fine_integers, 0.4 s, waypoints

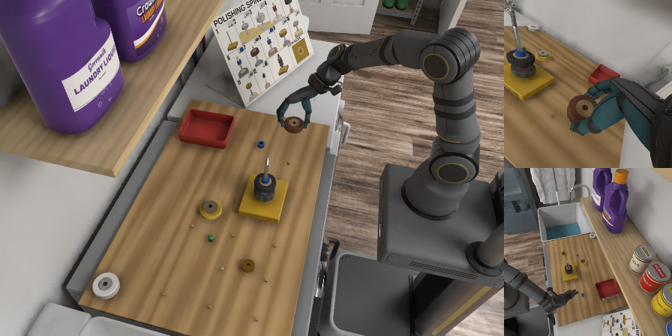R 454 -117 119, -5 39 -92, 100 10 -1, 49, tips 13 9 105, 20 71 105, 5 71 105. Base. Camera 400 723 902, 13 -63 -76, -97 -23 3
45423,-11665,11944,-18877,-20765,-3794,4948,1265,865,10469,1979,7057,10508,542,7090,10478,0,0,0

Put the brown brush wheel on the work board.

45296,-12416,3043,-18944,-20717,-3724,3460,1312,2594,10268,1884,6157,10435,544,6250,10320,0,-2,-1
